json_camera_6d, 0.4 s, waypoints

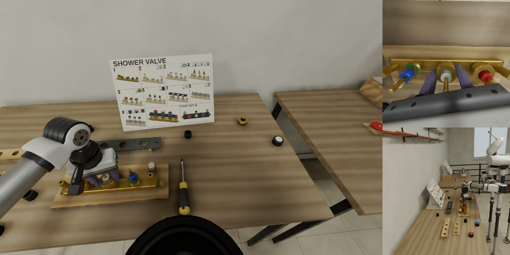R -264 166 522, 1 68 73, -94 24 -22, 45. Base. Head -6 47. Camera 563, 0 -68 -73
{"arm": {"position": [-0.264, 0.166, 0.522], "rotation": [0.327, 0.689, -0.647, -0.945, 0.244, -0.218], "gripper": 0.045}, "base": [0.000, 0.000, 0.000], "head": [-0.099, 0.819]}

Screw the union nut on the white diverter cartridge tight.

{"arm": {"position": [-0.264, 0.166, 0.522], "rotation": [0.330, 0.687, -0.648, -0.944, 0.247, -0.218], "gripper": 0.069}, "base": [0.000, 0.001, 0.000], "head": [-0.100, 0.819]}
